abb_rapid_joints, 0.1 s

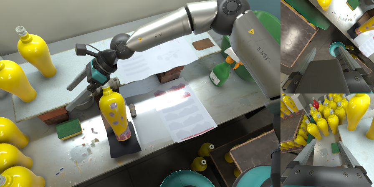R joints 110 42 -128 83 -25 20 -32, 589 -98 284, 52 63 -58, 57 -76 -32, 80. L joints 113 45 -92 91 -73 104 -131, 421 188 381, 0 0 -100, 0 -100 0, 80. Torso joints 255. Camera 301 73 814, 16 -44 -88, -92 -38 3
T_ROB_R: MoveAbsJ [109.7,41.7,-128.5,83.1,-24.7,20.4,-32.3], vmax, fine, tool0;
T_ROB_R: g_MoveTo 79.9;
T_ROB_L: MoveAbsJ [113.4,44.7,-92.0,91.3,-72.8,103.9,-131.4], vmax, fine, tool0;
T_ROB_L: g_MoveTo 80.0;
Set_torso [255.2];

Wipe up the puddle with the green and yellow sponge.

T_ROB_R: MoveAbsJ [114.4,29.1,-138.2,78.0,-29.5,20.5,-26.9], vmax, fine, tool0;
T_ROB_L: MoveAbsJ [113.4,44.7,-92.0,91.3,-72.8,103.9,-131.5], vmax, fine, tool0;
